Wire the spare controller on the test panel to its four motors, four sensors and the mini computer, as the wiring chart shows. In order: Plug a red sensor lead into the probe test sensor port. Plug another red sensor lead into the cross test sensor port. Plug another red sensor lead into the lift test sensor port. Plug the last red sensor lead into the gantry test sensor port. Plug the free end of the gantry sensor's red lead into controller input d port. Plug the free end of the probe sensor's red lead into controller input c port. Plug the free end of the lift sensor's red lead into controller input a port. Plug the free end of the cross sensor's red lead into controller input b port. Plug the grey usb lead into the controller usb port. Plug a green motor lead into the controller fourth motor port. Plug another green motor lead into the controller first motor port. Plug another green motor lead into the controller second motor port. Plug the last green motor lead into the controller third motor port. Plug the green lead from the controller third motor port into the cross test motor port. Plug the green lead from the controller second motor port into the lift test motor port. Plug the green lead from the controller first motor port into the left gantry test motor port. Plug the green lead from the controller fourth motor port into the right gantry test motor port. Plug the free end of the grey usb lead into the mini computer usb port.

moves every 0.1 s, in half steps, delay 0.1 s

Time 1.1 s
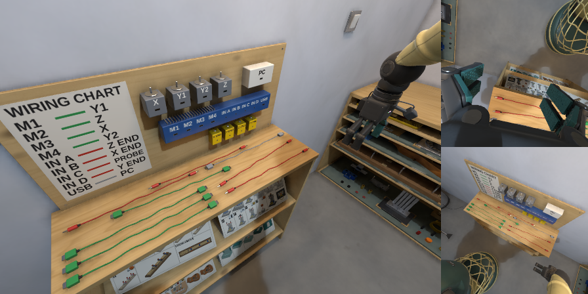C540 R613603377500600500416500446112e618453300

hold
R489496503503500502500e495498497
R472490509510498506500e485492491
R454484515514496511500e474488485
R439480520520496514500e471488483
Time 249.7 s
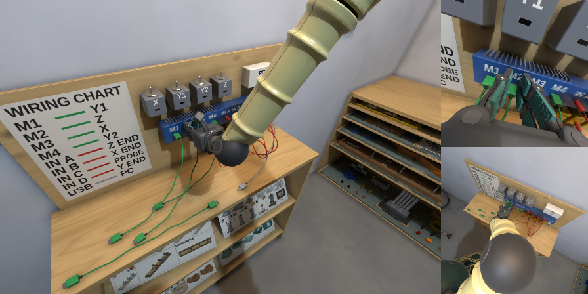C540 R474599387448530580584500554019e567480341

R491498511
R490498513
R489498514
R491498511
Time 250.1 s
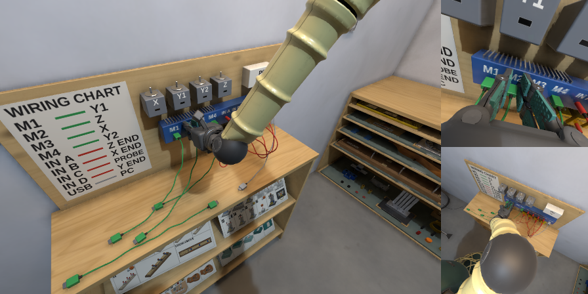C540 R473599388448530580584500554019e567480341

R491498511e493502500
hold
hold
R492498509
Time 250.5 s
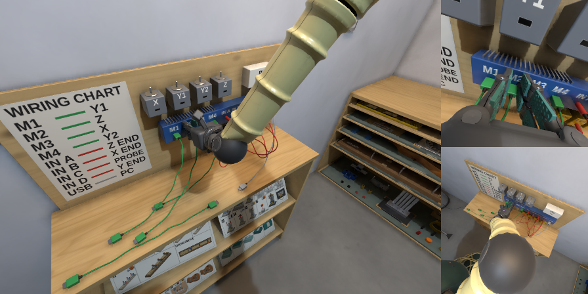C540 R473599388448531580584500555019e567479340

R494498506
R496498502
R500498500
R502498497
hold
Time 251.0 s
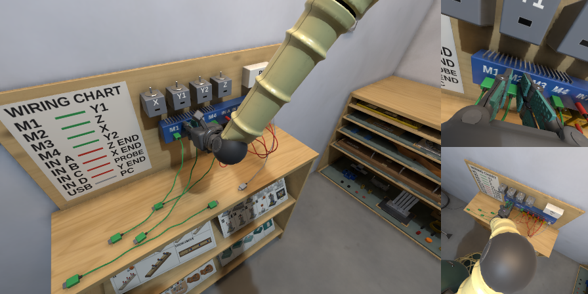C540 R473599388448529580584500555019e567480341

hold
R502496497500500500514
R502496497500500500513
R502498497
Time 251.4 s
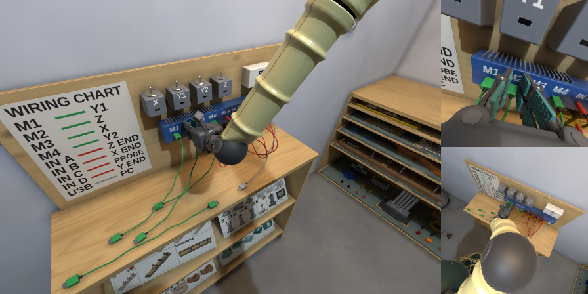C540 R473599387448529580584500555033e567480341

hold
R501498498
R504494493
R506490490
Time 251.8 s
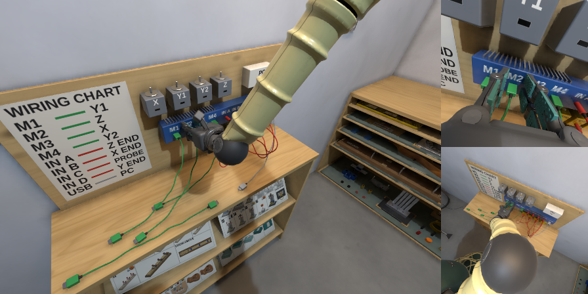C540 R474598387448529580584500555032e568479340

R508490486
R509488485
R510486483e505484487
R508488486e503486488
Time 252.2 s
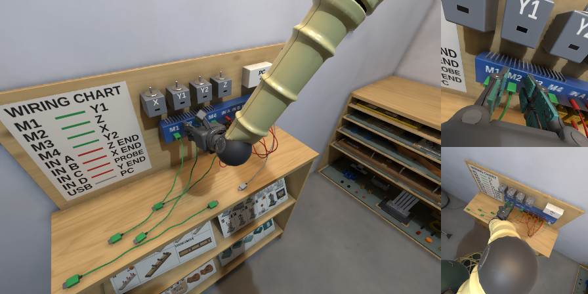C540 R476596384448529580584500555032e570476338

R504492489
R503496495
hold
hold
